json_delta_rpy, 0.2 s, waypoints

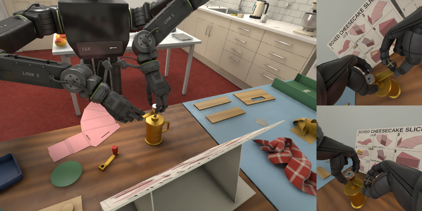R 523 69 958, -23 67 -71, 94 33 0, 23, tips 13 22 105, 20 57 105, 5 57 105, -8 34 56, -18 33 51. L 514 130 962, -2 0 -100, -96 -29 2, 33, tips 12 -16 105, 20 -61 106, 4 -62 105, -8 -34 49, -18 -35 44. Base. Camera 957 -38 1316, -74 30 -59, 33 94 7

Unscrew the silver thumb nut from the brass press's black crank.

{"right": {"position": {"x": 0.4, "y": 1.3, "z": -0.2}, "rotation": {"roll": -0.1, "pitch": 0.0, "yaw": 0.0}, "thumb": {"thumb_x": 0.4, "thumb_y": 0.1, "thumb_z": 0.0}, "index": {"index_x": -0.1, "index_y": 0.0, "index_z": 0.8}, "middle": {"middle_x": 0.0, "middle_y": 0.3, "middle_z": 0.0}, "ring": {"ring_x": -0.1, "ring_y": 0.6, "ring_z": -0.4}, "little": {"little_x": 0.4, "little_y": 0.8, "little_z": -0.4}}, "left": {"position": {"x": -0.1, "y": 3.7, "z": 0.2}, "rotation": {"roll": -0.2, "pitch": -0.7, "yaw": -37.0}, "grip": 0.43, "thumb": {"thumb_x": 0.6, "thumb_y": 0.0, "thumb_z": 0.0}, "index": {"index_x": 0.0, "index_y": -1.6, "index_z": 0.0}, "middle": {"middle_x": 0.5, "middle_y": -1.9, "middle_z": 0.0}, "ring": {"ring_x": 0.0, "ring_y": 0.4, "ring_z": 4.4}, "little": {"little_x": 0.6, "little_y": 1.4, "little_z": 3.2}}, "base": {"forward": 0.4, "left": 0.9, "turn_left": 0.0}}
